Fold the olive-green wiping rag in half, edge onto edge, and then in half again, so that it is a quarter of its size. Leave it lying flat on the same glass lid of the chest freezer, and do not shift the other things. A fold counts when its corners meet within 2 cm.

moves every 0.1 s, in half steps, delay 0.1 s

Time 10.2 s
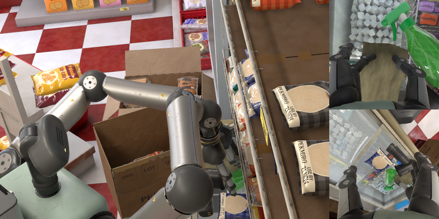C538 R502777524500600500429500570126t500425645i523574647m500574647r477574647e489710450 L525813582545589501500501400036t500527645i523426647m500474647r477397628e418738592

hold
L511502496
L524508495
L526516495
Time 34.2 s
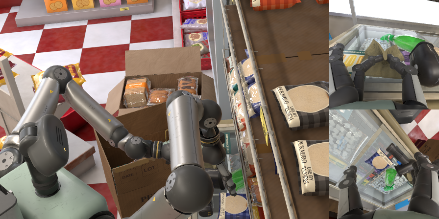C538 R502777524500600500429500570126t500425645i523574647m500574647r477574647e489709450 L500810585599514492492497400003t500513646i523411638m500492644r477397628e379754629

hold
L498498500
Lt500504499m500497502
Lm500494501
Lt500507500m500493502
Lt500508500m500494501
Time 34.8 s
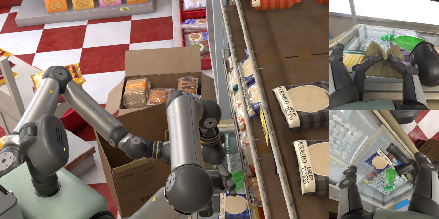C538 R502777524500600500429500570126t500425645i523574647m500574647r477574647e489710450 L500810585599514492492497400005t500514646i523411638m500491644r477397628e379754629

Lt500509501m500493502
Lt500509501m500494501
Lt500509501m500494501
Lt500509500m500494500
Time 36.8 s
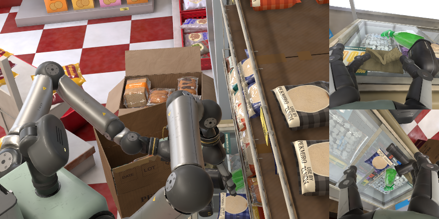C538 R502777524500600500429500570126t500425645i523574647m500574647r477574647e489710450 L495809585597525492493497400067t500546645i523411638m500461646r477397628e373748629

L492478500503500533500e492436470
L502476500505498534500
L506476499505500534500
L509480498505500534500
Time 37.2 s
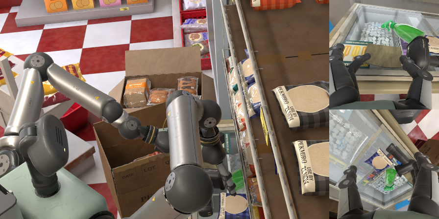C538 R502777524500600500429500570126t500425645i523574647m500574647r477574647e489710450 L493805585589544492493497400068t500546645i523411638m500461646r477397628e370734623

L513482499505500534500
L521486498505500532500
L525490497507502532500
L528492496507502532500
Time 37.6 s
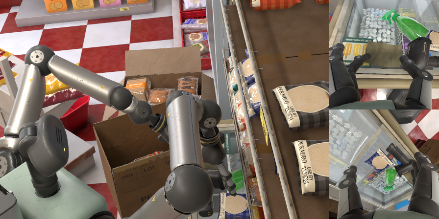C538 R502777524500600500429500570126t500425645i523574647m500574647r477574647e489710450 L496802585574567494493499400068t500546645i523411638m500461646r477397628e377723613

L528494496506502528500
L517496496504500517500
hold
L498498502500500500500
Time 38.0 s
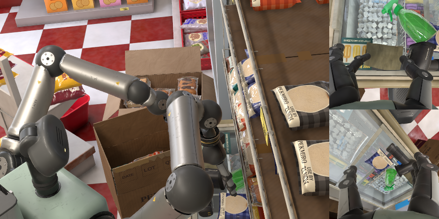C538 R502778524500600500429500570126t500425645i523574647m500574647r477574647e489710450 L501801584559581496492501400068t500546645i523411638m500461646r477397628e388719604

L496498501
L498500500500500502500
L502504498501502513500
L507510497503504525500
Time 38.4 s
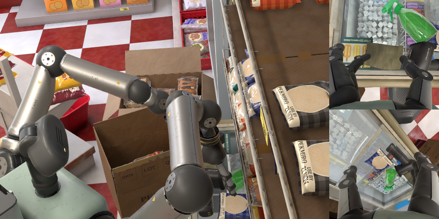C538 R502777524500600500429500570126t500425645i523574647m500574647r477574647e489710450 L501801585558581496492501400068t500546645i523411638m500461646r477397628e388719603

L509514498503504531500
L509514498503504533500
L506512499503504533500
L506512499503502531500
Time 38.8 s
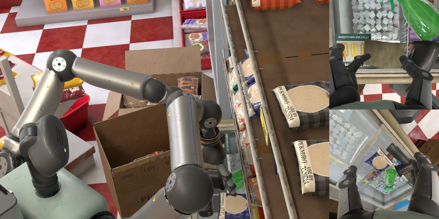C538 R502777524500600500429500570126t500425645i523574647m500574647r477574647e489710450 L503804584540592496489500401068t500546645i523411638m500461646r477397628e399719595

L506510499503502531500
L504508499504502529500
L503504497504502517500
hold
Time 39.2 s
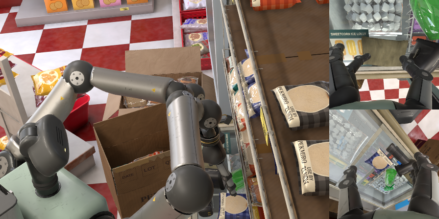C538 R502777524500600500429500570126t500425645i523574647m500574647r477574647e489710450 L504807584517599497487499401068t500546645i523411638m500461646r477397628e412723582

L496496501500500500500
hold
hold
L501514496
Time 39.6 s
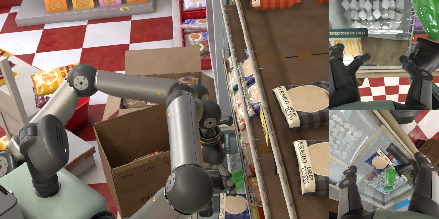C538 R502777524500600500429500570126t500425645i523574647m500574647r477574647e489709450 L504807584514599498487500401068t500546645i523411638m500461646r477397628e414723580

L503526495502502498500
L501530496
L498524498502500500500
L498518500
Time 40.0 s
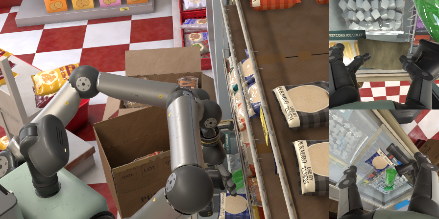C538 R502777524500600500429500570126t500425645i523574647m500574647r477574647e489710450 L505812583514599499486501401068t500546645i523411638m500461646r477397628e415725580

L498512500
L498506502
hold
L496502499
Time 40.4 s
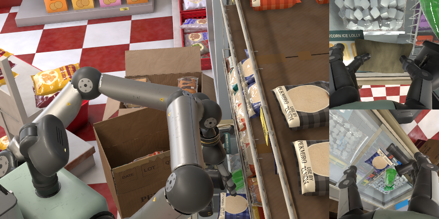C538 R502777524500600500429500570126t500425645i523574647m500574647r477574647e489710450 L505815583514599499486501401068t500546645i523411638m500461646r477397628e416726580

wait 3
L498504500
hold
hold
Lt500489500m500506500
Lt500492501m500503501
Lt500494502m500508499
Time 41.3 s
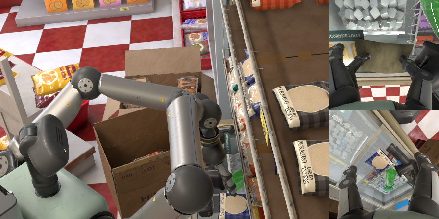C538 R502777524500600500429500570126t500425645i523574647m500574647r477574647e489710450 L505815583514599499486501401063t500543645i523411638m500462646r477397628e416727580

L496504501t500495502m500507499
L496504501t500494502m500508499
Lt500493501m500506500
Lt500492501m500505500
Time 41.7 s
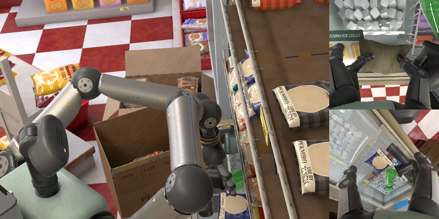C538 R502777524500600500429500570126t500425645i523574647m500574647r477574647e489710450 L505815583514599499486501401052t500539646i523411638m500469645r477397628e416727581

Lt500492500m500505500
Lt500492500m500506499
Lt500491500
Lt500492500m500505499
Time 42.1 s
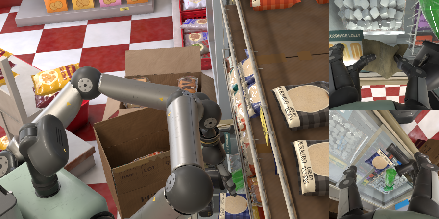C538 R502777524500600500429500570126t500425645i523574647m500574647r477574647e489710450 L505815583514599499486500401040t500532647i523411638m500475645r477397628e416727581

Lt500492500m500505500
Lt500492500
Lt500492500m500505500
Lt500492499m500505499
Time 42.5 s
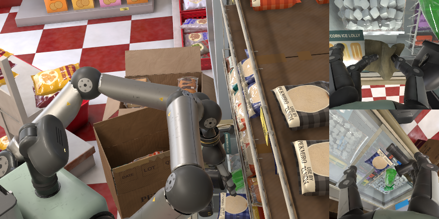C538 R502777524500600500429500570126t500425645i523574647m500574647r477574647e489710450 L505815583514599499486500401028t500525647i523411638m500480645r477397628e416727581

Lt500492499m500505499
Lt500492499m500505499
Lt500492499m500505499
Lt500493499m500505499
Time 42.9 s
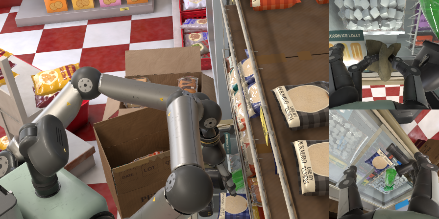C538 R502777524500600500429500570126t500425645i523574647m500574647r477574647e489710450 L505815583514599499486501401015t500517646i523411638m500484644r477397628e416727581

Lt500494499m500505499
Lm500505499
Lt500496500m500505499
hold
Li500506504m500506499r500505505
Li500508505r500507506
hold
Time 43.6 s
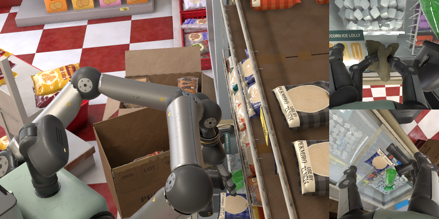C538 R502777524500600500429500570126t500425645i523574647m500574647r477574647e489710450 L505815583514599499486501401010t500513646i523411639m500485645r477397628e416727581

Li500508504m500506498r500507505
Li500508504m500507498r500507505
Li500508504r500507505
Li500508503r500508505
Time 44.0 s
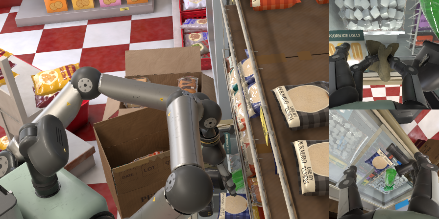C538 R502777524500600500429500570126t500425645i523574647m500574647r477574647e489710450 L505815583514599499486501401010t500513646i523419644m500486645r477405635e416726581

Li500508503r500508505
Li500508503r500508505
Li500508503r500508504
Li500508503r500508504
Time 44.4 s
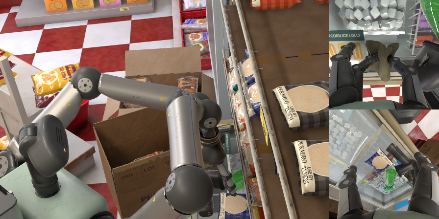C538 R502777524500600500429500570126t500425645i523574647m500574647r477574647e489710450 L505815583514599499486501401009t500513646i523430648m500486645r477414641e416726581

Li500509502r500508504
Li500509502r500508504
L498500500500498500500i500509502r500508503
L496486499500490498500i500509502r500508503
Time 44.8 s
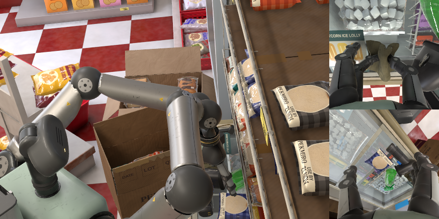C538 R502777524500600500429500570126t500425645i523574647m500574647r477574647e489710450 L505815583514599499486501401009t500513646i523440651m500486645r477423646e416726581

L498472500498482498500i500509502r500508503
L502460500498480498500i500509501m500507498r500508503
L506460499498476498500i500509501r500508503
L508472500494474499500i500509501r500509503
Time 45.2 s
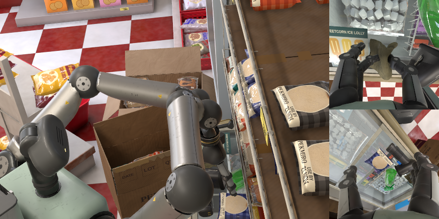C538 R502777524500600500429500570126t500425645i523574647m500574647r477574647e489710450 L506810583515599500497500400009t500514646i523450653m500487645r477433649e415725580

L508486502492470498500i500509500m500507497r500509502
L508494502490470498500i500509500r500509502
L510494500490470498500i500509500r500509502
L512494501490470498500i500509500r500509502
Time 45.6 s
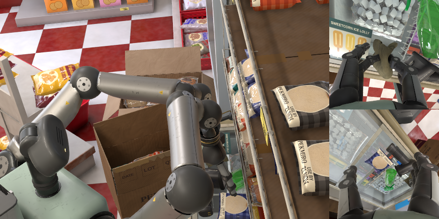C538 R502777524500600500429500570126t500425645i523574647m500574647r477574647e489710450 L508806583517599498518495402009t500514646i523460654m500487645r477443652e416726580

L515494499490470498500i500509499r500509501
L515496499490470498500i500509499r500509501
L512496501490468498500i500509499r500509501
L510496500490468498500i500508499r500509501
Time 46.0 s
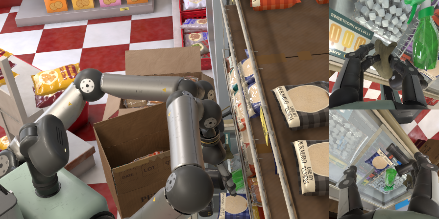C538 R502777524500600500429500570126t500425645i523574647m500574647r477574647e489710450 L511805583519598495537488408009t500514646i523469653m500488645r477452654e418729581

L508496500490472498500r500509501
L508498500489476495500i500504499r500509500
L506498499485480493500i500503499r500509500
L504502501478490489500r500508500
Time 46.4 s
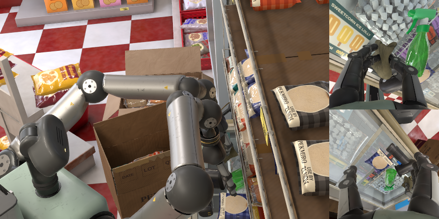C538 R502777524500600500429500570126t500425645i523574647m500574647r477574647e489710450 L514805583522597491558479421009t500514646i523478652m500488645r477463655e419732584

L504502501475498484500i500502499r500507500
L502504500473502482500i500502499r500505499
L500504498473502482500i500502499
L498504498473502482500i500502499m500506498
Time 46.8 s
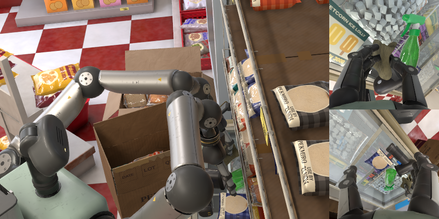C538 R502777524500600500429500570126t500425645i523574647m500574647r477574647e489710450 L516806583533591475558460429008t500514647i523480651m500488644r477471655e413737597

L498508500473502482500i500502499r500502499
L495514503473500482500i500502499r500503499
L492520507477500485500i500502499
L487520512486500489500i500502499r500503499
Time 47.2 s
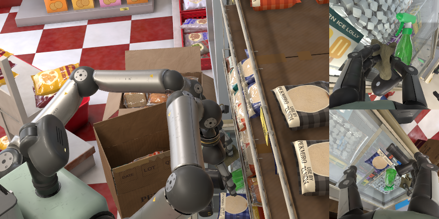C538 R502777524500600500429500570126t500425645i523574647m500574647r477574647e489710450 L516808583544580458551440438008t500515647i523482650m500489644r477474653e406746611

L484520515493500494500i500502499r500503499
L485516513497500497500i500502499r500502499
L488512510i500502499r500501499
Li500502499m500506498r500500499
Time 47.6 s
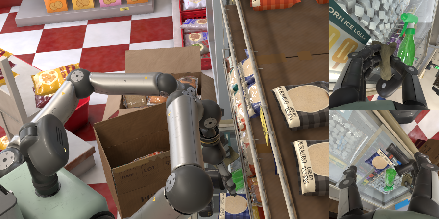C538 R502777524500600500429500570126t500425645i523574647m500574647r477574647e489710450 L514812585548574453547433443008t500515647i523484649m500489644r477482651e401752618

Li500502499r500499499
L498502500i500502499r500499499
Lr500500499
L498496500i500501499r500501499
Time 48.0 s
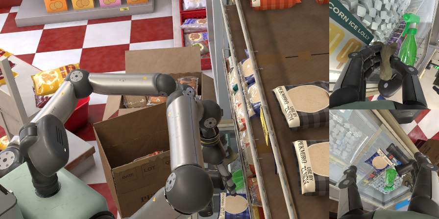C538 R502777524500600500429500570126t500425645i523574647m500574647r477574647e489710450 L514812586548574453547433443008t500515647i523486648m500489644r477485649e400753618

L498484498498500498500r500501499
L501474494495500495500r500501499
L504470491495500495500
L507472487495500497500r500501499
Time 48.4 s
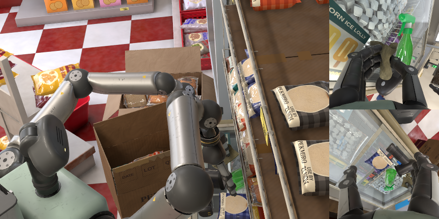C538 R502777524500600500429500570126t500425645i523574647m500574647r477574647e489710450 L514809585550572451546431444008t500515647i523486647m500489644r477486647e399752619

L512474484495500497500
L512480484497500497500
L504488491498500498500
L498494498
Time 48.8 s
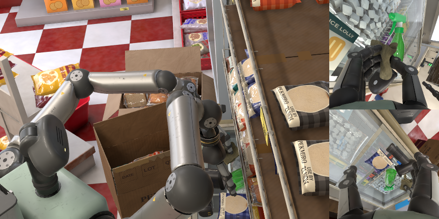C538 R502777524500600500429500570126t500425645i523574647m500574647r477574647e489710450 L517805582551570449544428446008t500515647i523486647m500489644r477487647e401752618

hold
L498498500
hold
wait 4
L494504507498500498500
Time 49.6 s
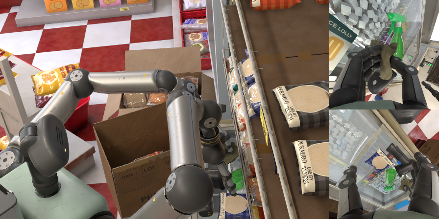C538 R502777524500600500429500570126t500425645i523574647m500574647r477574647e489710450 L517804582551569449544428446008t500515647i523486647m500489644r477487647e401752618

L493512515497500497500
L491512521
L491510521
L491508521
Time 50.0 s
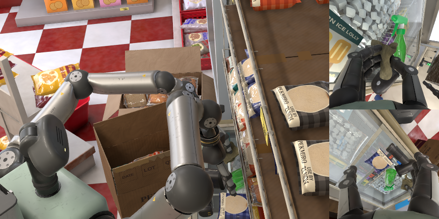C538 R502777524500600500429500570126t500425645i523574647m500574647r477574647e489710450 L516806585552568448543427447008t500515647i523486647m500489644r477487647e399754619

L491508521502500500500
L494508519503500503500
L494510519505500503500
L494512517507500506500
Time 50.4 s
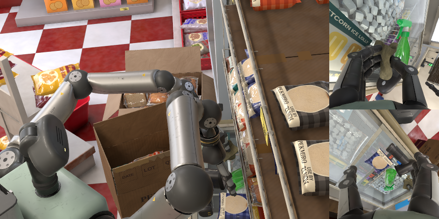C538 R502777524500600500429500570126t500425645i523574647m500574647r477574647e489710450 L515809590551569449544428446008t500515647i523486647m500489644r477487647e399754620

L493512515507500506500
L494512511505500503500
L496510509503500503500
L497504505
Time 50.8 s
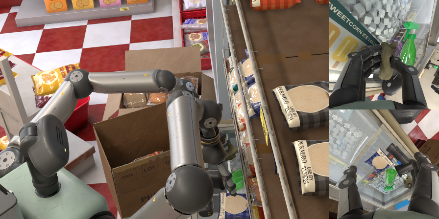C538 R502777524500600500429500570126t500425645i523574647m500574647r477574647e489710450 L514812593549573452547432443008t500515647i523486647m500489644r477487647e400753619

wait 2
Li500497499r500497499
Li500496500r500496500
Li500492502r500492502
Li500492502r500492502
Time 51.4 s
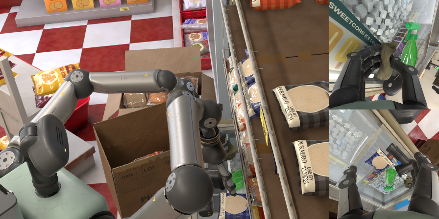C538 R502777524500600500429500570126t500425645i523574647m500574647r477574647e489710450 L514813594548574453547433443008t500515647i523485646m500489644r477485646e400753618

Li500492502r500492502
Li500492502r500492502
Li500492501r500492501
Li500492501r500492501
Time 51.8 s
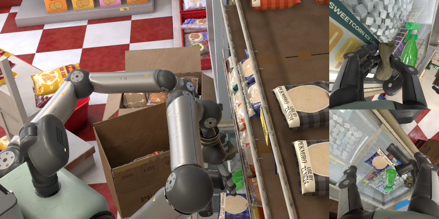C538 R502777524500600500429500570126t500425645i523574647m500574647r477574647e489710450 L514813594548574453547433443008t500515647i523476649m500489644r477477648e400753618

Li500492501r500492501
Li500492501r500492501
Li500492501r500492501
Li500492501r500492501
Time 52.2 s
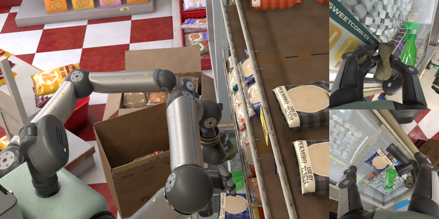C538 R502777524500600500429500570126t500425645i523574647m500574647r477574647e489710450 L514812594548574453547433443008t500515647i523472650m500489644r477474649e400752618

L496502501502500502500i500492501r500492501
L497492497511504506500i500492501r500492501
L496482491522510513500
L497474485527512516500i500492501r500492501
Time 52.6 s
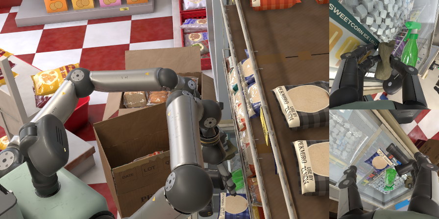C538 R502777524500600500429500570126t500425645i523574647m500574647r477574647e489710450 L513811594546576454547436440008t500515647i523468650m500489644r477470649e402750616

L497470485529512517500i500492500r500492500
L495478487530514515500i500492500r500492500
L494486489530514513500i500491500r500492500
L496490491532514511500i500491500r500492500
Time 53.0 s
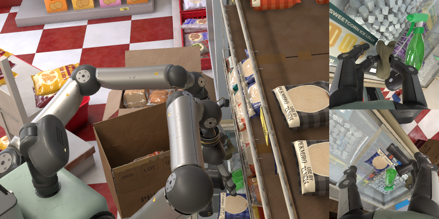C538 R502777524500600500429500570126t500425645i523574647m500574647r477574647e489710450 L513807591531590470547458422008t500515647i523457651m500489644r477460650e410739602

L496492491532514511500i500491499r500492500
L494494489530516511500i500491499r500492499
L494498489530516511500i500491499r500492499
L494508490528514510500i500491499r500492499
